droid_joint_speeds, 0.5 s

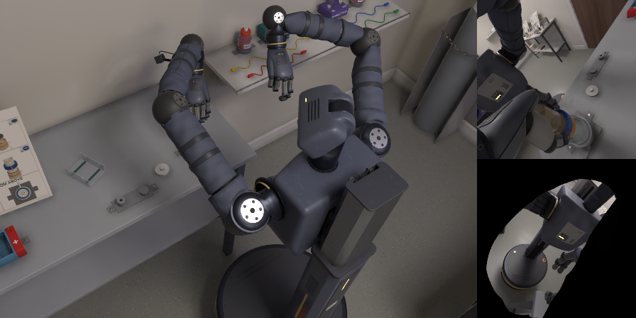R joints 118 37 -91 95 -28 106 92, 370 -129 1063, 0 0 -100, -94 34 0, 44, tips 15 18 125, 23 76 125, 6 76 125, -10 40 66, -21 39 60. L joints 117 10 -120 65 139 -115 -157, 507 116 959, 1 0 -100, 91 -41 1, 49, tips 20 -17 124, 22 -79 125, 4 -82 126, -12 -74 121, -27 -76 109. Torso joints 549. Base. Camera -382 665 2063, 47 -41 -78, -58 -81 8

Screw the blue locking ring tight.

[0.01, 0.00, 0.00, 0.01, 0.00, 0.00, 0.01, 0.55, 0.000, 0.000, 0.000, 0.000, 0.000, 0.000, 0.000, 0.000, 0.000, 0.000, 0.000, 0.000, 0.000, 0.000, 0.000, 0.15, -0.06, -0.19, -0.05, 0.19, 0.01, -0.08, 0.29, 0.003, 0.037, 0.002, 0.000, -0.029, 0.001, -0.001, -0.025, 0.001, -0.001, -0.028, 0.001, 0.000, -0.022, 0.000, -0.001, 0.000, 0.000, 0.000]
